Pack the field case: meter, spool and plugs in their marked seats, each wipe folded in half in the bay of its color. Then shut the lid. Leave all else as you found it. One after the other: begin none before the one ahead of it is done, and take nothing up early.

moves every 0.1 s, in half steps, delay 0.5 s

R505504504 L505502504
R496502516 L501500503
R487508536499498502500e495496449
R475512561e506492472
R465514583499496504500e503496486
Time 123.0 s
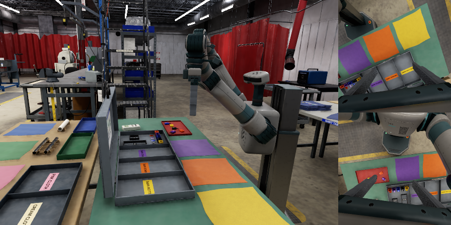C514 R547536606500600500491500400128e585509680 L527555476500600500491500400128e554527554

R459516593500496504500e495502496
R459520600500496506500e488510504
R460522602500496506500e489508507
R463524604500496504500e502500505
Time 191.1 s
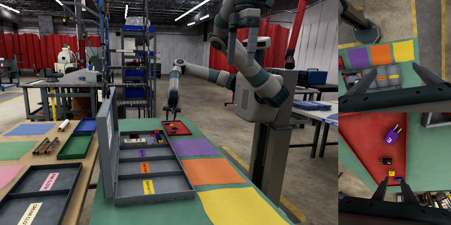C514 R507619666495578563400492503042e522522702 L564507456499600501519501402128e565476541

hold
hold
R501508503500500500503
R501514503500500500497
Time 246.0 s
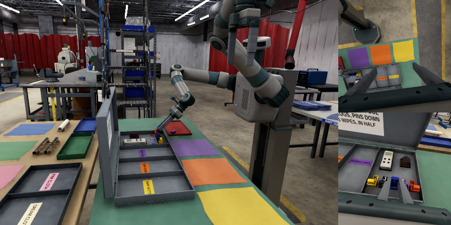C514 R487614593431571486481501598024e516531684 L564507456499600501519501402128e565476541

R500514504e495500438
R500516504
R501514503
R499514504
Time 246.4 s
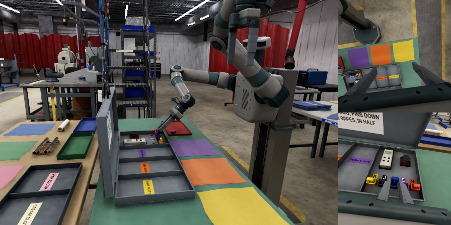C514 R487616593431571486481501598024e516533684 L564507456499600501519501402128e565476541

R499514504
R499516504
R501516503
R501516503
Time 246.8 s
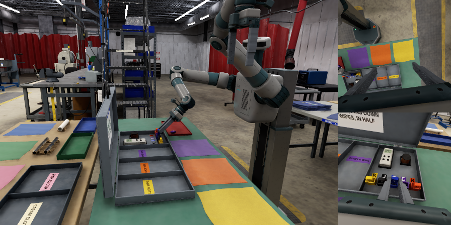C514 R487619593431571487481501598024e516534684 L564507456499600501519501402128e565476541

R500514504
hold
R500506504
hold
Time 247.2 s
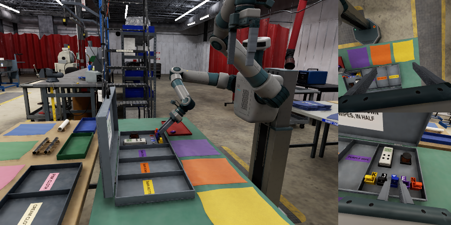C514 R487621593431571486481501598024e516536684 L564507456499600501519501402128e565476541

hold
hold
R498502506502500501514
R500502506502500501507
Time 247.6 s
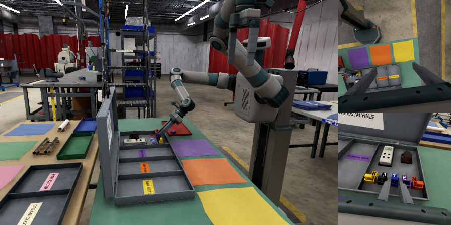C514 R487623593431571486481501598024e516538683 L564507456499600501519501402128e565476541

hold
hold
hold
hold
hold
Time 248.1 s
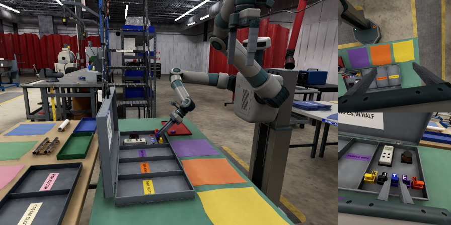C514 R487623593431571486481500598033e516538683 L564507456499600501519501402128e565476541

hold
R504476506e498476448
R510454508499498502503e500458453
R517442511499490502500e503446474
R523450519500482500505e505452491
R528462540500472500500e510460525
R530472562500466500503e516466555
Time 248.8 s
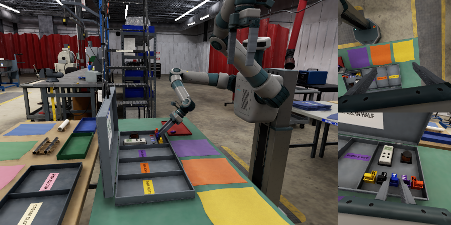C514 R487623593431571487481500598031e516538683 L564507456499600501519501402128e565476541

R534484585500462500500e525474582
R539492596500460500500
R541498596498460499500e542508610
R542508593498462499500e548538612
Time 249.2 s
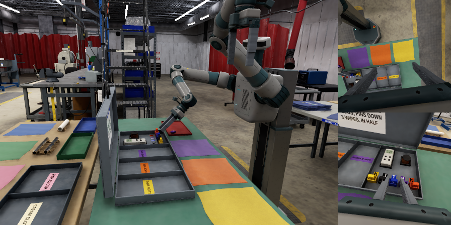C514 R490615595431571483476500597038e517531687 L564507456499600501519501402128e565476541

R544522589498464499500e553562609
R544536587500464500500e557568594
R542548582500466500500e556564579
R539550574500470500500e550558559 Le509508431
